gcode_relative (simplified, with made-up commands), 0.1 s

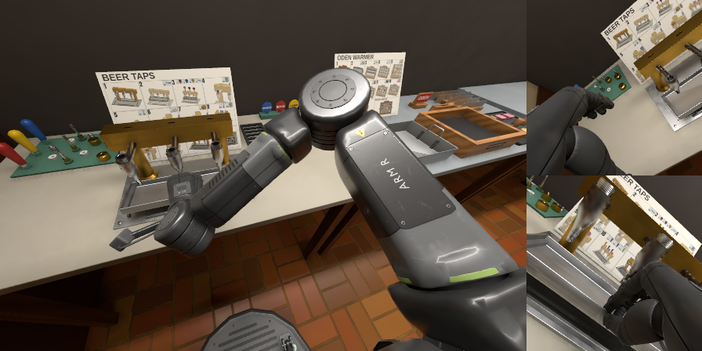R 496 79 67, 44 4 -90, 89 10 44, 0, tips 15 42 123, 21 54 126, 4 54 125, -12 54 122, -27 50 110. L 391 321 378, 0 0 -100, -100 0 0, 96, tips 15 12 123, 21 -106 124, 4 -106 125, -13 -107 122, -28 -104 102. Base. Head -17 38. Camera 162 -23 477, 64 -24 -73, -29 -95 5

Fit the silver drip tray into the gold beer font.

T1 G91 G1 X0.2 Y-0.5 Z-0.7 A0.2 B0.2 C-0.2 S0.2
